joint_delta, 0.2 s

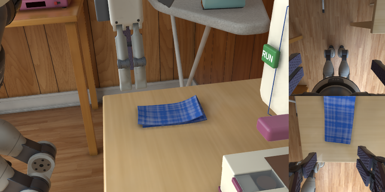R joints 162 57 69 99 -67 -100 -140, 426 -301 101, 1 0 -100, 1 -100 0, 76. L joints 170 5 94 67 -46 -113 73, 344 -7 271, 0 0 -100, 0 -100 0, 120. Torso joints 296. Camera 398 -785 313, 9 87 -48, 99 -13 -6

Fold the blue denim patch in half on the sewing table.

R508512565521525436539514 L500500500501500501500500
